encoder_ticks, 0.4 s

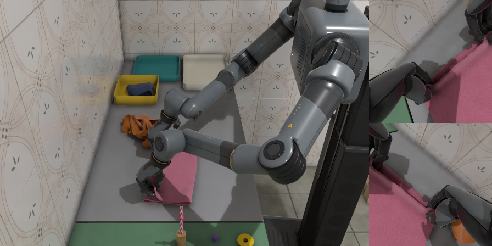R joints 40 8 -58 71 19 -74 59, 568 55 857, -26 -2 -97, 96 5 -26, 0, tips 17 43 122, 24 57 125, 6 56 124, -13 51 121. L joints 30 55 -56 96 42 -57 47, 563 250 855, -26 1 -97, -96 5 26, 0, tips 17 -44 121, 24 -58 125, 6 -55 124, -13 -51 121. Torso joints 770. Base. Camera 380 1099 1734, 8 -81 -58, -99 -10 0
2507,2142,1392,2855,2268,1210,2723,0,17,43,122,24,57,125,6,56,124,-13,51,121,2393,2672,1408,3135,2522,1402,2588,0,17,-44,121,24,-58,125,6,-55,124,-13,-51,121,770,0,0,2048

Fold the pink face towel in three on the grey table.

2519,2134,1396,2830,2281,1217,2712,0,21,66,110,23,40,117,6,48,120,-13,51,121,2405,2666,1407,3123,2536,1391,2577,0,20,-65,111,23,-40,117,6,-48,120,-13,-51,121,770,0,0,2048
